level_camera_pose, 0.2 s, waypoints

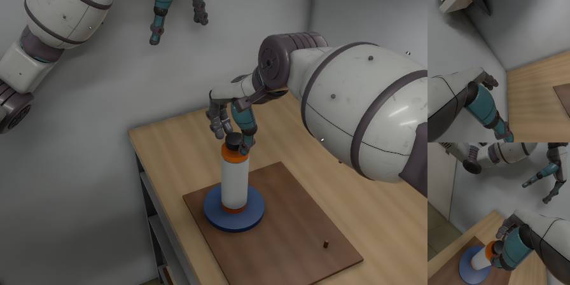R 29 541 633, 1 100 1, -61 0 80, 46, tips 21 25 153, 30 91 155, 5 92 154. L -88 426 895, 0 100 0, -71 0 -71, 119, tips 21 13 152, 30 -130 154, 6 -130 154. Camera 767, -1 66 75, 100 2 0
R507635408501600501439500580046t500500500i500500500m500500500 L478606474500600500429500429119t500500500i500500500m500500500

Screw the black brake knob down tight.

R507636408500600500417500556046 L478606474500600500429500430119
